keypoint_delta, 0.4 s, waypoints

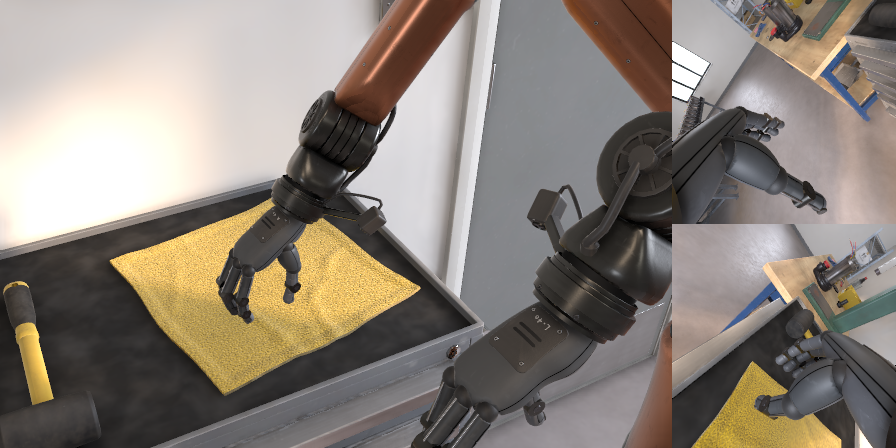R -71 587 685, 1 100 0, -84 1 -54, 42, tips 13 12 105, 18 66 106, 3 67 105, -10 68 102. L 107 431 361, 0 100 0, 88 0 47, 81, tips 13 10 103, 18 -89 104, 3 -89 105, -11 -90 102. Camera 1661, 1 57 82, 100 -2 0

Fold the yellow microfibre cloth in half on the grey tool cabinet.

R466566486484500494516500506t500509500i500491500m500492500r500490500 L500500500
